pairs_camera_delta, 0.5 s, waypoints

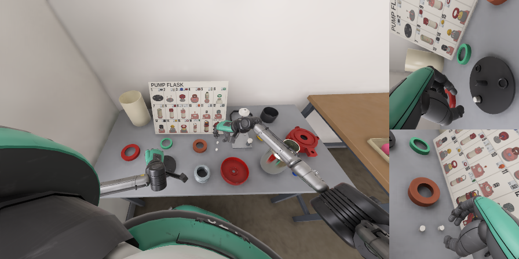R 142 47 705, 3 61 79, -73 -52 43, 28, tips 15 26 124, 23 68 125, 6 68 125, -10 40 66, -21 39 59. L -195 159 609, -51 47 72, -4 82 -57, 12, tips 15 -28 125, 15 -66 125, 6 -44 74, -10 -40 66, -22 -39 59. Base. Head 19 48. Camera 1344, -2 -61 -79

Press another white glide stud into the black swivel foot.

R: position x=-6 y=+9 z=+11 rotation rx=+0.3 ry=+0.7 rz=+0.6 grip=+1 thumb thumb_x=+0 thumb_y=+0 thumb_z=+0 index index_x=+0 index_y=+0 index_z=+0 middle middle_x=+0 middle_y=-1 middle_z=+0 ring ring_x=+0 ring_y=+0 ring_z=+0 little little_x=+0 little_y=+0 little_z=+0 | L: position x=+1 y=+0 z=+0 rotation rx=-0.8 ry=+0.2 rz=-0.1 grip=-1 thumb thumb_x=+0 thumb_y=-1 thumb_z=-1 index index_x=+0 index_y=+0 index_z=+0 middle middle_x=+0 middle_y=+0 middle_z=+0 little little_x=+0 little_y=+0 little_z=+0 | base forward=+0 left=+0 turn_left=+0.0
